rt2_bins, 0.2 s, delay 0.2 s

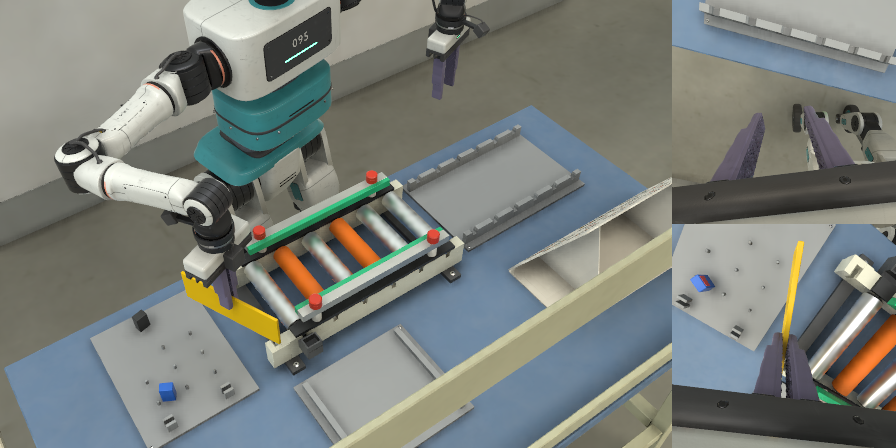R 423 -484 159, 0 0 -100, -20 98 0, 6. L 331 296 159, 0 0 -100, 16 -99 0, 52. Base. Camera 1141 -927 1248, -47 48 -74, 73 68 -2

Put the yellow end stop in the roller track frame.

0 123 141 116 128 128 102 255 128 128 128 128 128 128 153 128 128 128
